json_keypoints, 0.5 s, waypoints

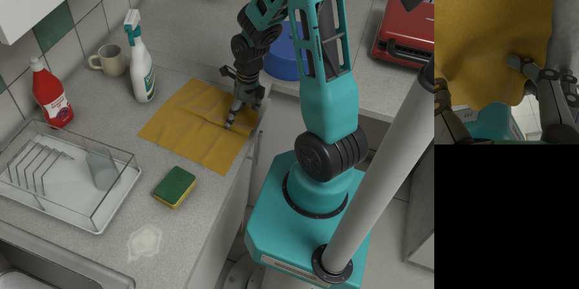R 270 -166 15, 0 3 -100, -27 -96 -2, 106, tips 0 -78 112, 19 7 123, 0 69 120, -19 29 123. Camera 47 579 833, 24 -58 -78, -92 -39 0
{"arm": {"points": [270.6, -169.0, 135.3, 286.9, -105.3, 16.8, 253.1, -226.5, 13.9], "thumb": [0.0, -78.4, 112.4], "index": [19.3, 7.3, 122.9], "middle": [0.0, 68.8, 120.4], "ring": [-19.3, 29.1, 122.5]}}

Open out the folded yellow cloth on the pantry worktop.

{"arm": {"points": [269.6, -170.6, 134.3, 275.8, -105.5, 15.6, 261.5, -230.5, 13.0], "thumb": [0.0, -78.5, 112.4], "index": [19.3, 7.8, 122.7], "middle": [0.0, 68.4, 120.6], "ring": [-19.3, 28.0, 122.7]}}
